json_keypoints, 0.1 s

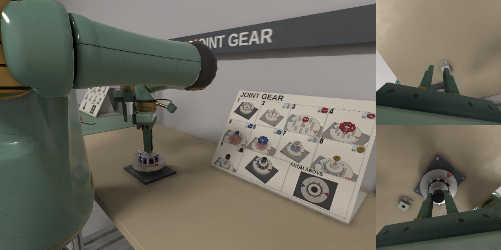R 330 150 92, 0 0 -100, -41 -91 0, 27. L 313 373 142, 0 0 -100, 97 -25 0, 25. Base. Camera 166 -532 338, 40 88 -24, 91 -41 0
{"right": {"points": [330.4, 149.9, 211.9, 339.8, 171.6, 91.9, 320.8, 128.8, 91.8]}, "left": {"points": [312.7, 372.9, 261.7, 334.2, 367.0, 141.7, 290.9, 378.2, 141.7]}, "base": [0.0, 0.0, 0.000]}

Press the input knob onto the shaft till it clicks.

{"right": {"points": [330.8, 150.4, 211.4, 334.7, 159.6, 91.4, 326.6, 141.3, 91.4]}, "left": {"points": [313.0, 372.8, 261.7, 334.5, 366.9, 141.7, 291.2, 378.0, 141.7]}, "base": [0.2, 0.2, 0.000]}
